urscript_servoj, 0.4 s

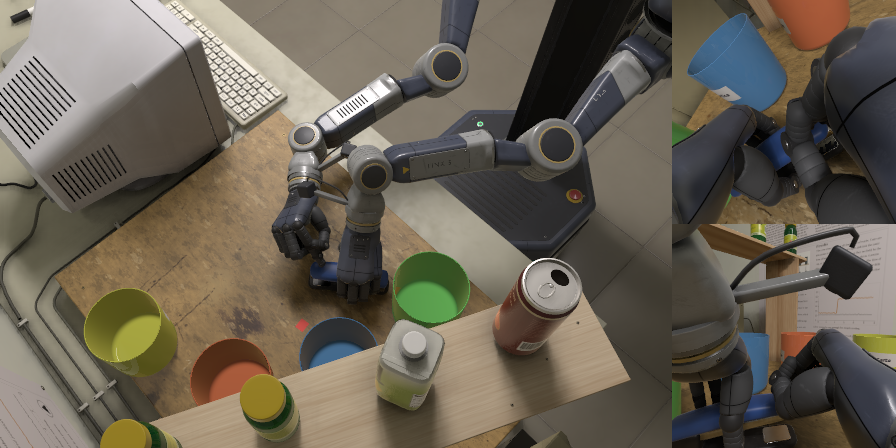R joints -24 68 69 35 32 -53 -62, 767 39 77, 32 80 -51, 77 10 63, 0, tips 31 55 82, 19 38 121, 6 43 75, -10 40 66, -22 39 60. L joints -6 83 -70 27 33 -78 77, 734 81 15, 6 -4 -100, -75 -66 -2, 32, tips 15 -22 124, 21 -68 126, 4 -69 125, -12 -69 121, -28 -65 110. Torso joints 405. Camera 1011 406 1077, -29 -36 -89, -73 68 -4
servoj([-0.4155, 1.1932, 1.2088, 0.6162, 0.5595, -0.9288, -1.0736]) # right
rq_move(255) # right
set_thumb([0.031, 0.055, 0.082]) # right
set_index([0.019, 0.038, 0.121]) # right
set_middle([0.006, 0.043, 0.075]) # right
set_ring([-0.010, 0.040, 0.066]) # right
set_little([-0.022, 0.039, 0.060]) # right
servoj([-0.1071, 1.4449, -1.2197, 0.4709, 0.5737, -1.3655, 1.3409]) # left
rq_move(171) # left
set_thumb([0.015, -0.022, 0.124]) # left
set_index([0.021, -0.068, 0.126]) # left
set_middle([0.004, -0.069, 0.125]) # left
set_ring([-0.012, -0.069, 0.121]) # left
set_little([-0.028, -0.065, 0.110]) # left
set_torso([0.405])

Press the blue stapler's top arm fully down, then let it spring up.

servoj([-0.3816, 1.1782, 1.2181, 0.5405, 0.5904, -0.9030, -1.1318]) # right
set_thumb([0.022, 0.045, 0.082]) # right
set_index([0.018, 0.048, 0.125]) # right
servoj([-0.1096, 1.4442, -1.2197, 0.4670, 0.5751, -1.3654, 1.3420]) # left
rq_move(211) # left
set_thumb([0.016, -0.033, 0.122]) # left
set_index([0.020, -0.060, 0.124]) # left
set_middle([0.004, -0.064, 0.124]) # left
set_ring([-0.012, -0.068, 0.122]) # left
set_little([-0.028, -0.063, 0.110]) # left
